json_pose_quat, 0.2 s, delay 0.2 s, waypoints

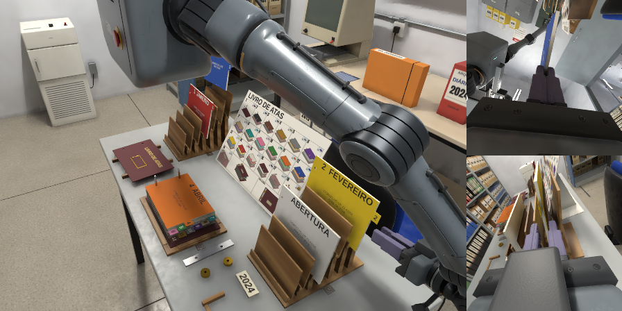R 311 -499 199, -3 99 -14, 98 0 -21, 17. L 334 445 321, -7 -100 0, 97 -7 -22, 5. Base. Camera -231 -797 773, 40 72 -57, 88 -48 0
{"right": {"position": [0.311, -0.499, 0.199], "rotation": [0.517, -0.580, -0.482, -0.405], "gripper": 0.017}, "left": {"position": [0.334, 0.445, 0.321], "rotation": [0.422, 0.463, 0.534, -0.568], "gripper": 0.005}, "base": [0.000, 0.000, 0.000]}

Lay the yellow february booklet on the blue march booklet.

{"right": {"rotation": [0.519, -0.580, -0.480, -0.405]}, "left": {"position": [0.262, 0.439, 0.341], "rotation": [0.392, 0.390, 0.539, -0.636], "gripper": 0.000}}
